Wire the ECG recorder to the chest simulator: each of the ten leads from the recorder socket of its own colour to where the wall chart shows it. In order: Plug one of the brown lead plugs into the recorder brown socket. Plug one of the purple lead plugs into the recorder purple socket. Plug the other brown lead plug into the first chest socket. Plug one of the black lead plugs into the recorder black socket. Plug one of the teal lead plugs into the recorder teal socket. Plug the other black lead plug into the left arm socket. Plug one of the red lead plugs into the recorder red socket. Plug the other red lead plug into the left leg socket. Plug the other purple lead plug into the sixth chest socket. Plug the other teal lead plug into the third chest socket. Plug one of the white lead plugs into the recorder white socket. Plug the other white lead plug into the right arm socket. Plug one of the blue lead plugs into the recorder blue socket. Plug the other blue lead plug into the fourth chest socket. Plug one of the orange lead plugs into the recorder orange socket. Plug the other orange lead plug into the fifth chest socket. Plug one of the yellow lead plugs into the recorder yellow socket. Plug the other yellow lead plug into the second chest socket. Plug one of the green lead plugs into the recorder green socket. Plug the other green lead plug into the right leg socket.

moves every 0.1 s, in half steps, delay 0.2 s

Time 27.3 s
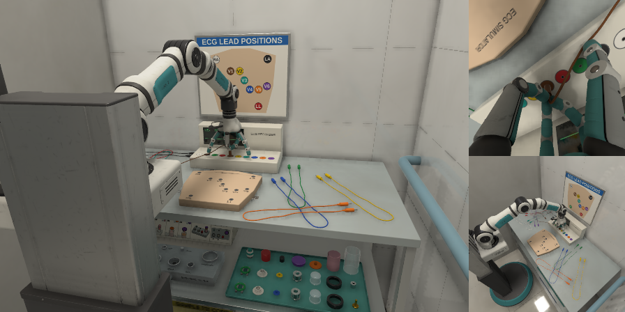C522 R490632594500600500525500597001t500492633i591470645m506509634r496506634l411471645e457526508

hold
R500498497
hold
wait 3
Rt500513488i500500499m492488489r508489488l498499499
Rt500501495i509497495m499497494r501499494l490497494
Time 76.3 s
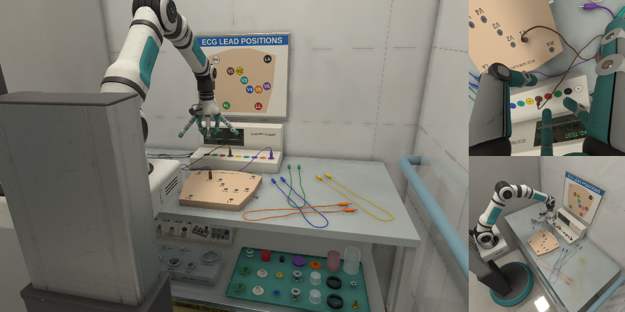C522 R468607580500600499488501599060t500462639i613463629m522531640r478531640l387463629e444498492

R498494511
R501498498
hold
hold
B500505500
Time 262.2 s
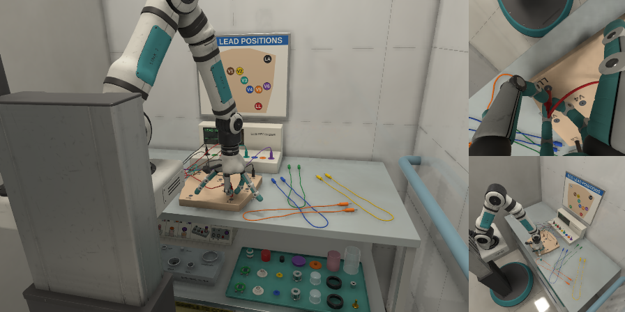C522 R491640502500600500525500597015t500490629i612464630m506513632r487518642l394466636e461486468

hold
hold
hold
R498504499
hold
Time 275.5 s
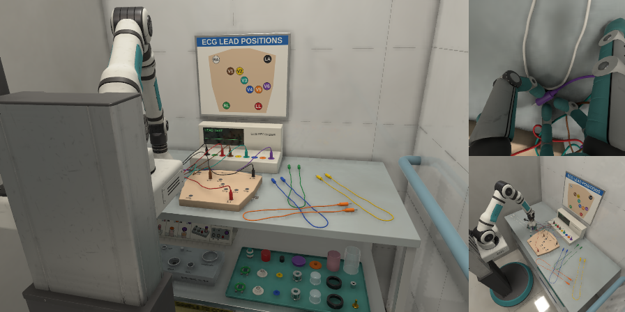C522 R422653552500600500564500577023t500481631i612464630m512516632r488516632l388464630e425503499

hold
Rt500498501m497496500r503496500l499500499
Rm497496501r502496501
Rt500496501r502497501
Rm498497501r502497501
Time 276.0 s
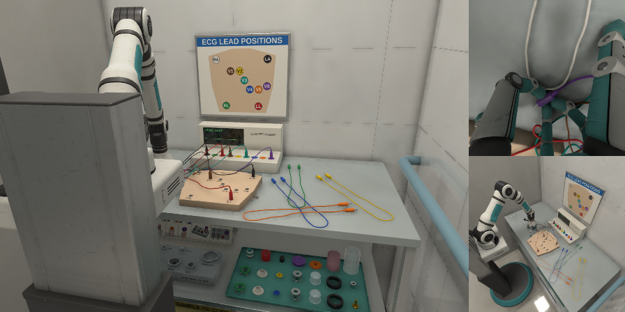C522 R422654552500600501564499577014t500482631i612464630m508511632r492511631l388464630e425503499

Rm498497501r503497501
Rm497497501r503497501
Rm497497501r500501501
Rt500502500m498499499r502499499
Rt500507496i498500501m496496495r505496495l501500501
Rt500511493i495501504m494493492r507492492l504501503
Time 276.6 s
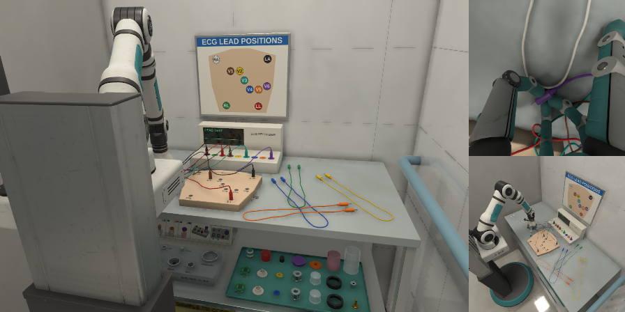C522 R422653553500600501564499577010t500480632i612464630m506506632r493508632l389464631e425503499

Rt500511493i493502506m493493492r507492492l507502506
Ri493502506r507492493
Ri493502506l506502505
R502502494i492502506l508502506
R502490494l509503507
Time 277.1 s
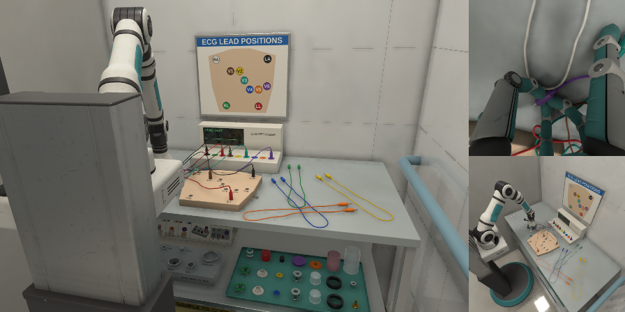C522 R422654552500600500564500577007t500483631i608465634m506506631r494507631l391465632e425503499

R503470497
R503438500i494502504l505501504
R504408498i495502503
R504384498
R503374505i495502503
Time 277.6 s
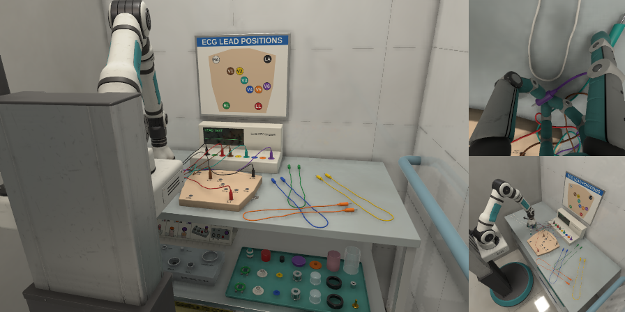C522 R422642552500600501564499577007t500483631i599468640m506506631r494507631l402468641e425496492

R505380531506494500500i495502503
R510398559510488501500
R515428584514482502500
R519458601517480502500
R524482607519478503500i498500501
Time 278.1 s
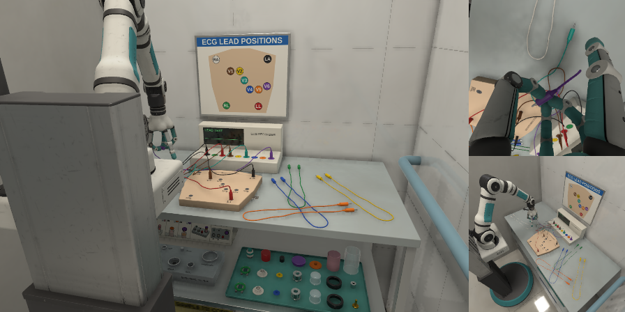C522 R424614564499600508558494582007t500483631i593470644m506506631r494507631l400467640e427486480

R525492606520478504500
R525494606522478505500
R522494606522478505500
R521496608520480507500
R522498609520480507500
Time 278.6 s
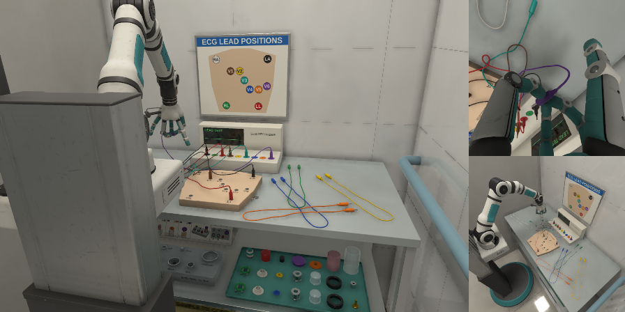C522 R429611594492597524541481589007t500483631i592470644m506506631r494507631l400467640e431496492

R522498609521480510500
R522498606521480510500
R525498600518482510500
R528500590516486509500
R535504564510492506500
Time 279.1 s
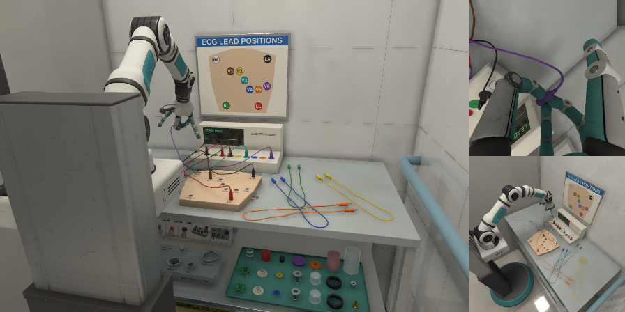C522 R434611623479591536526470592007t500483631i592470644m506506631r494507631l400467640e437514507

R537504537507496504500
R527500515
hold
hold
hold
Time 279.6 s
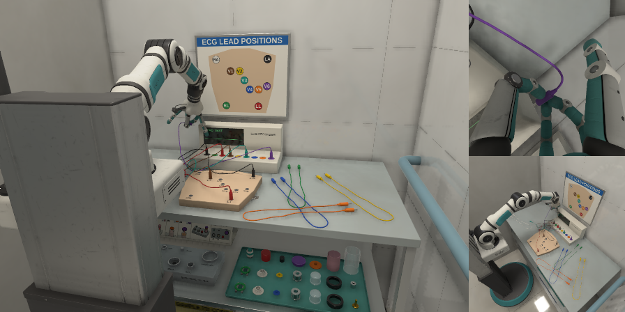C522 R441611633475588540523465591007t500483631i592470644m507506631r494507631l400467640e441525512

hold
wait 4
Ri504499497r497504500l496499497
Ri506498496
Ri507498496m493492493r495508506
Ri508498495m495491493r497505505l496499497
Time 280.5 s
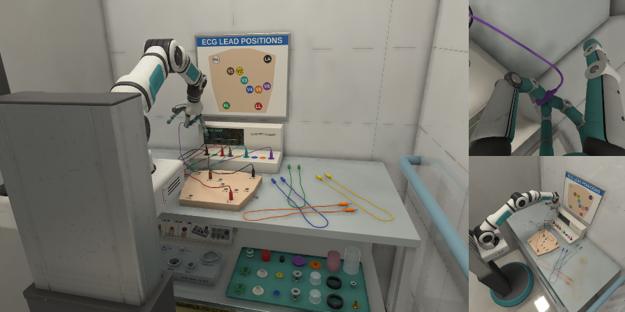C522 R440611633475588540523465591008t500484630i593470644m505507631r492508631l400467640e441525512

Rt500507495i507498495m497490493r500502503
Rr500501502l496499497
Ri506498495r500501502l496499497
Ri507498495l496499497
hold
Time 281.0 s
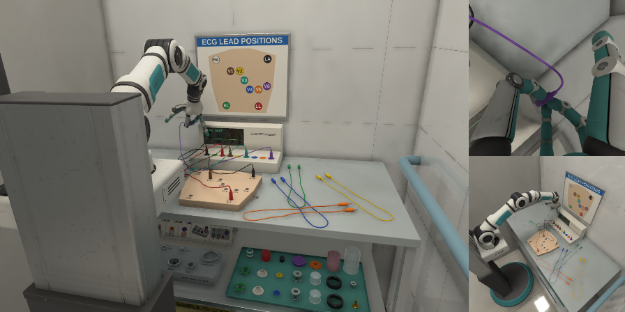C522 R440611633475588540523465591012t500485630i603467637m503508631r489514637l397467638e441525512

hold
R512500495
R523500491
R525498492498500496500
R516492493498502493500
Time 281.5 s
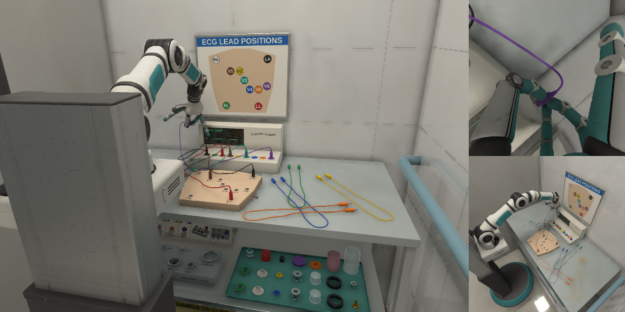C522 R442612633475588540523465591012t500485630i609465632m503508631r489515638l394466635e442525512

R509490492498504490500
R508488491496504489500
R508488491495504488500
R509490492498506487500
R511490494498506487500
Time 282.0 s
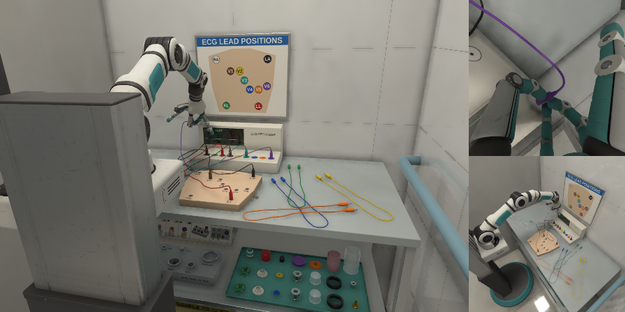C522 R445610632483591538523466591012t500485630i609465632m504508632r489515638l393466635e441523511

R511490494498504487500
R511490494496504486500
R509492492496504486500
R511492494498506487500
R512494492498506487500
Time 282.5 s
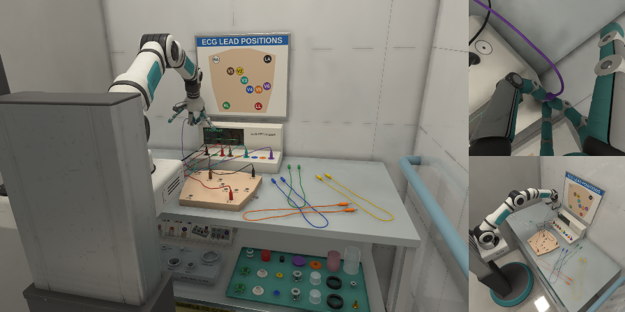C522 R448608631495593536523466591013t500485631i609465632m505508632r489515638l393466635e438521510

R512496492498504487500
R511496494496504489500
R516494493497504492500
R518494492
R512492489
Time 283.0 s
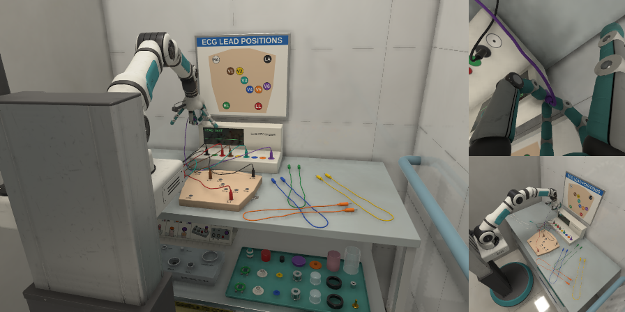C522 R451607630507594534523466591013t500485630i609465632m506509633r489515638l393466635e437520510

R502488483
R494484458
R492482430497500500500
R497486400493500502500
R504498379490500505500
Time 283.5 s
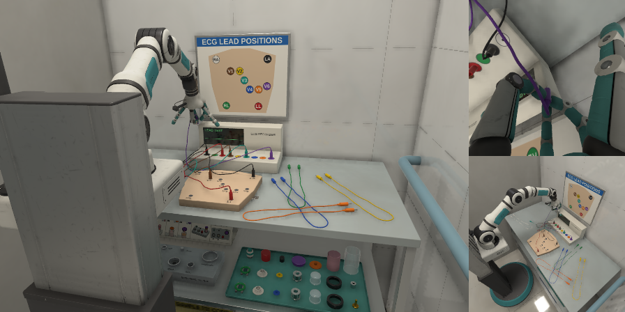C522 R452605623508594533523466591013t500485630i609465632m505509633r489515638l393466635e436510504

R509504370489500506500
R514506370486500507500
R529506372486500507500
R544508375486500507500
R560504381488500508500
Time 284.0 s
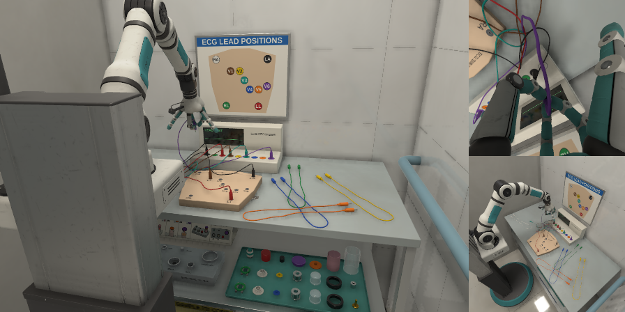C522 R454606591504597525524475594013t500485630i609465632m505509633r489515638l393466635e438492487

R572502388488500508500
R582500396489500506500
R586502403489498504500
R589500405489498504500
R589500405490500505500
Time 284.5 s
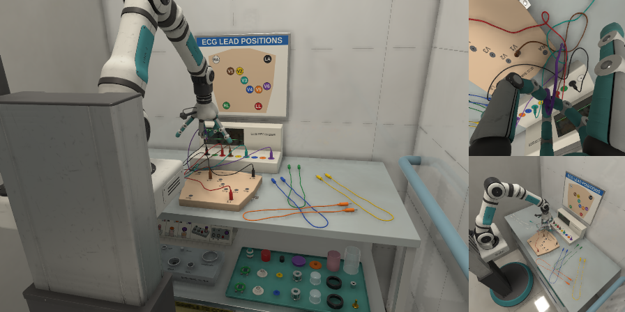C522 R471607561498599516525485596013t500485630i609465632m505509633r489515638l393466635e445484473

R591502404490500505500
R591506404489500504500
R588510407489500504500
R581518414492500503500
R564544431493500502500
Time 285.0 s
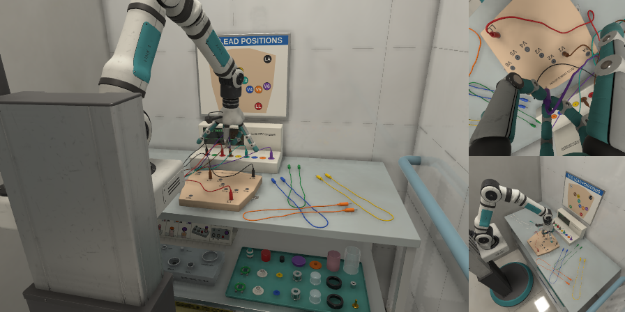C522 R495608536494600507525494597013t500485630i609465632m505509633r489515638l393466635e454483466

R545568451493500502500
R526582472
R512584486
R502574491
R498560493
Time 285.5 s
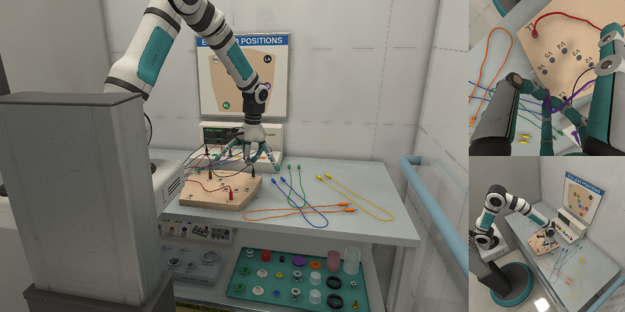C522 R508624522491600502525500597013t500485630i609465632m505509633r489515638l393466635e466490470

R498532496
R498510499
hold
hold
hold
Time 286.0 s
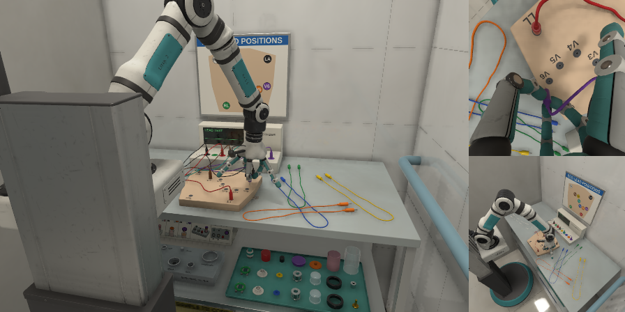C522 R508635522491600502525500597013t500485630i609465632m505509633r489515638l393466635e469494474

R498498499
hold
hold
R498498499
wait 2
R497502500498500496500
R497504503499500492500
R496506505498500490500
R496506505498500490500
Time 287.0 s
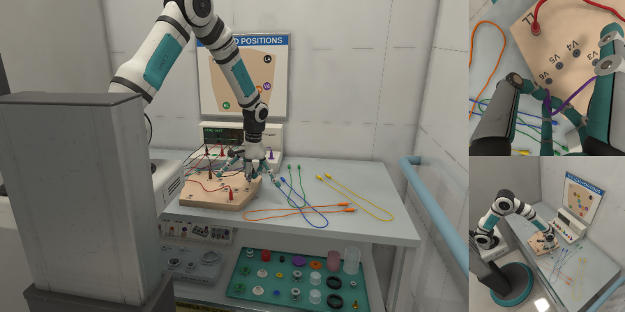C522 R508635522493600502525500597013t500485630i609465632m505509633r489515638l393466635e468493474

hold
R498500499500500497500
hold
hold
R496502499
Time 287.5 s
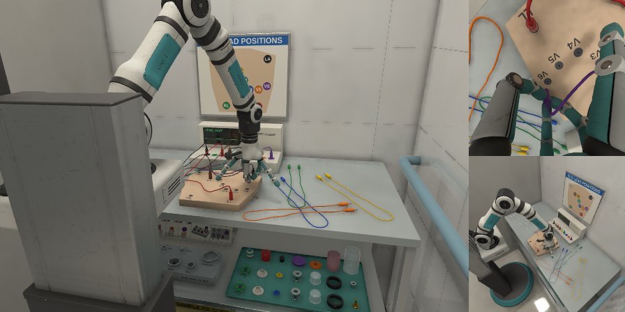C522 R508636523499600501525500597013t500485630i609465632m505509633r489515638l393466635e467493475

R491506498
R489508498
R490506497
R494506498
R497508497
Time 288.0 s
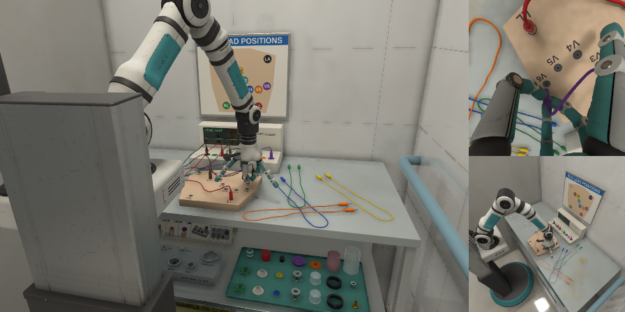C522 R506638523499600501525500597013t500485630i609465632m505509633r489515638l393466635e467494476

R498508499
R498506499
R501504498
R500506497
R500504497
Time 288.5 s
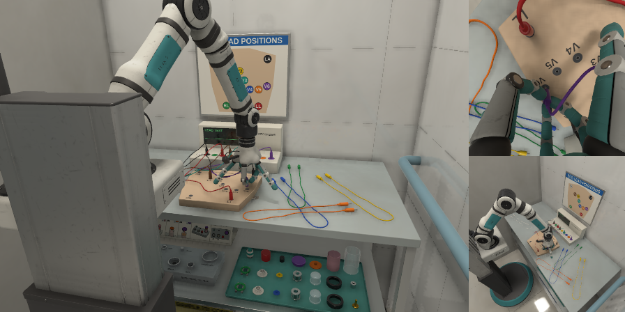C522 R505640523499600500525500597013t500485630i609465632m505509633r489515638l393466635e467495477

hold
hold
R500502497
R501504496
R501506496498500499500
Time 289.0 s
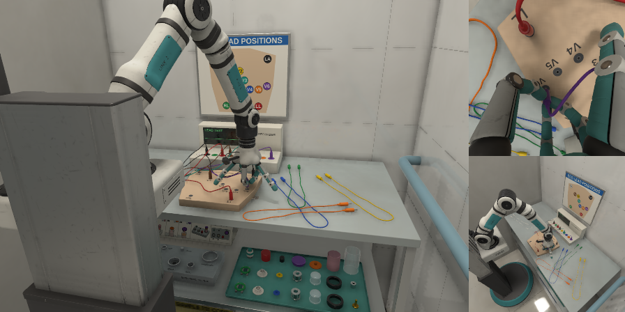C522 R506641523499600501525500597013t500486630i609465632m505509633r489515638l393466635e468495477

R501506496
R501506496
hold
R501506496
hold
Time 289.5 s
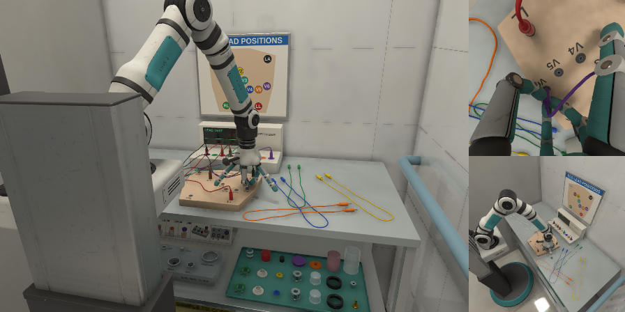C522 R506642523500600500525500597013t500486630i609465632m505509633r489515638l393466635e468496478

Ri503499496r499501502l496499497
hold
Rt500505497i502499498m497491494l498499498
R498504496t500502499i500500501m499497498r500499499l501500500
Rt500499500i498501503m500500501r501499498l501500501
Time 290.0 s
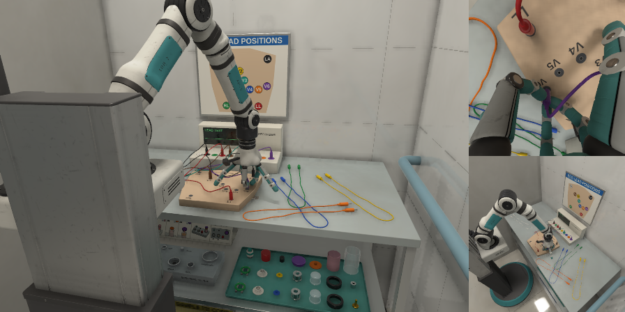C522 R506642523500600500525500597014t500486629i611464630m505509633r488516640l392465634e468496478

Rm500501500r500500498
Rt500498500m501501500
R498500496r499502500
Rt500498500m502501500r498502500
Rm502501500r499502500
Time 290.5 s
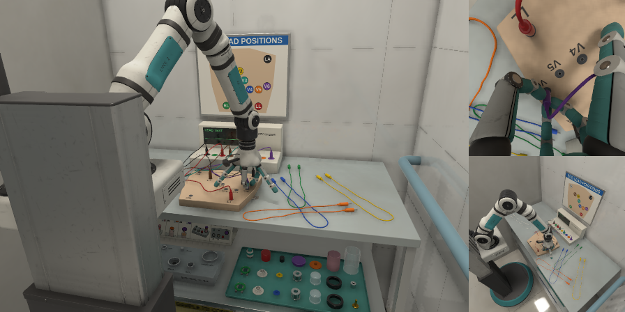C522 R506642522500600500525500597016t500484629i609465632m505511633r488516638l393465635e468496478

hold
R500490497t500501500
R498480496t500501501i501499499m502502500r500500498l498499498
R495474496t500501502i502499498m503503500r501499497l496499496
R495476496t500500502i503499497r502498496
R498484499
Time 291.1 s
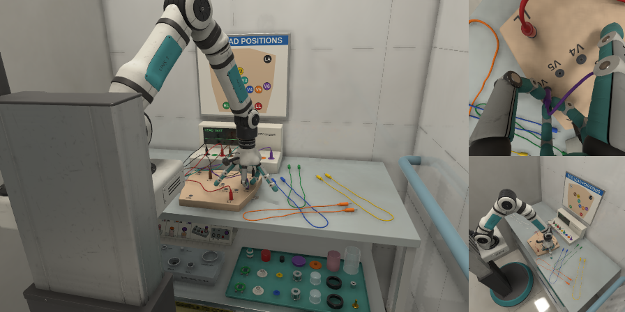C522 R506640522500600500525500597020t500483630i610465632m508513633r487517637l393465634e467494476

Rt500499501m501500500r501498498l497499498
Rr501499499
Rr501499499l496498497
R500498497t500501501m499498500r502498499l495498496
Rt500504500m497495499r504495499
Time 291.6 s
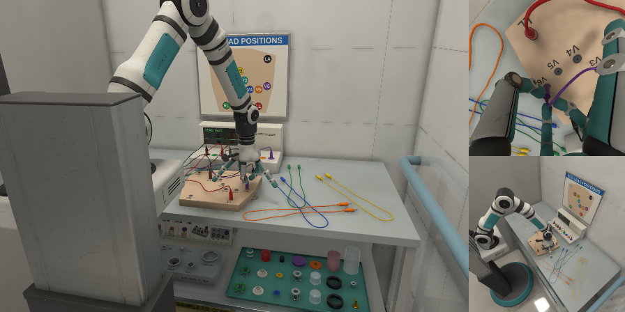C522 R505637522500600500525500597020t500483632i612464629m510514633r489515633l391465633e466493475

Rt500505500
Rt500505500m497496500r503496500
Rt500505500m497496500r503496500
Rt500505500m497496500r503496500
Rt500505500m497496500r503495500
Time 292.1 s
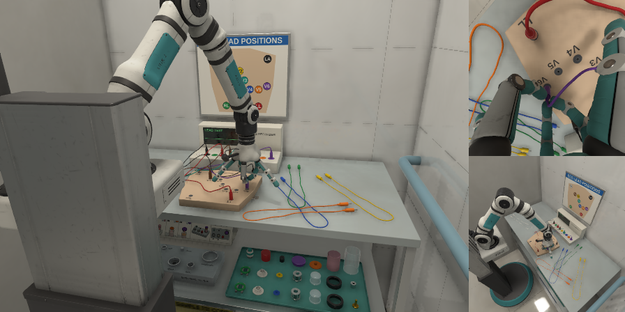C522 R505637522500600500525500597009t500488632i612464629m507510633r493510633l387463629e466493475

Rt500501500m496495501r501499499
Rt500504497i499500501m497497497r503496497l502501502
Rt500505496i497501503m496496496r504495496l504501504
Ri496501504l505501504
Rt500506496i494502505m496496496r504496496l506502505
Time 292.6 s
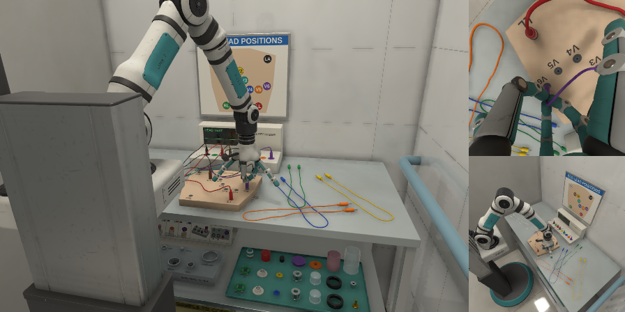C522 R505637522500600500525500597002t500490633i612464630m505506634r494507633l388464630e466493475

Rt500507495m496495495r504495496
R498502499l506502504
R498506499t500508494i496501503r505494495l505502504
R500510497i495501503m495494494
R501514498t500509494i495501503r505493494l503501502
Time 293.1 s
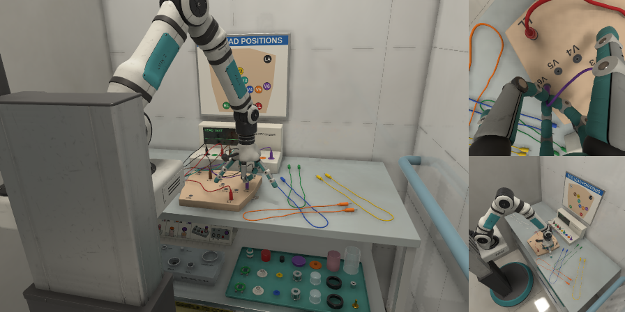C522 R505637522500600500525500597002t500491633i605466635m505507633r494507633l396466636e466493475

R501514498i496501503m494493494l503501502
R500514497t500510493i498501502m494493493r506493493
R500514497
R500514497t500511492i497501502m493492492r506492493l502501502
R500514497
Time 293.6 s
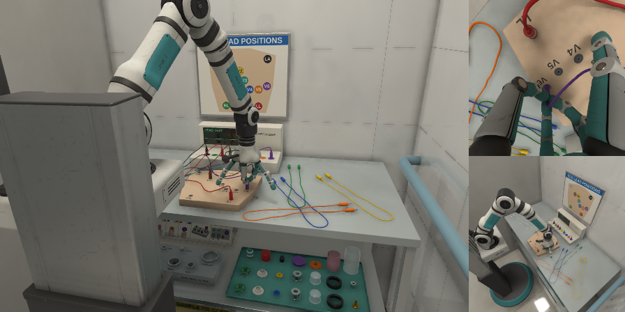C522 R506639522500600500525500597002t500491633i600467639m506507633r494507633l400468639e467494476

Rt500511491m493491492r507491492l503501502
R500510497t500512491i498501501r507490492l501500501
R500506497i498501501m492490491r507490491l501500500
R500502497t500513490i497501501r508490491l501500500
R500498497t500513489i497501502m492489490r508489490l501500500
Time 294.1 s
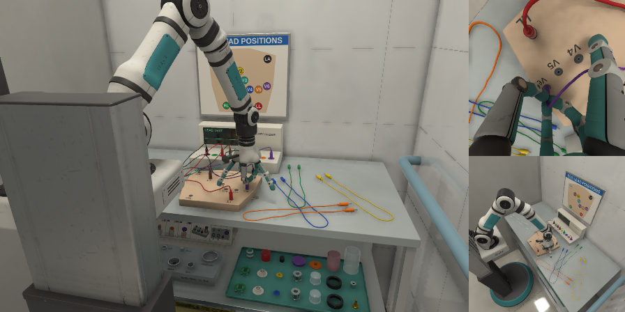C522 R506639522500600500525500597002t500491633i596469641m506507633r495508633l402468641e467494476

Rt500514489i497501502l503501501
Rt500514488i497501502m491489489r508488489l504501502
Rt500515487m491488488l505502503
Ri498501501r509488488l504501502
hold
